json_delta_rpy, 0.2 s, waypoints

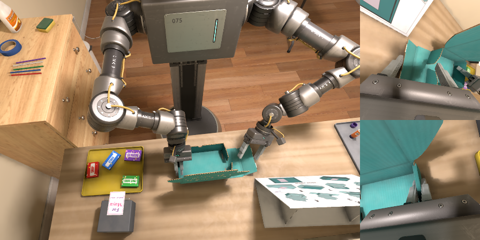R 540 -104 881, 54 0 -84, 1 -100 1, 8. L 508 197 912, 54 -40 -74, 1 -88 48, 84. Base. Camera 793 -97 1775, -49 2 -87, 9 100 -3

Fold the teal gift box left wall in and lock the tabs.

{"right": {"position": {"x": 0.0, "y": 6.7, "z": -1.5}, "rotation": {"roll": 0.5, "pitch": -0.2, "yaw": -0.8}, "grip": 0.04}, "left": {"position": {"x": -2.1, "y": -11.2, "z": -5.2}, "rotation": {"roll": -2.5, "pitch": 0.9, "yaw": -0.9}, "grip": 0.73}, "base": {"forward": -0.1, "left": 0.0, "turn_left": 0.0}}
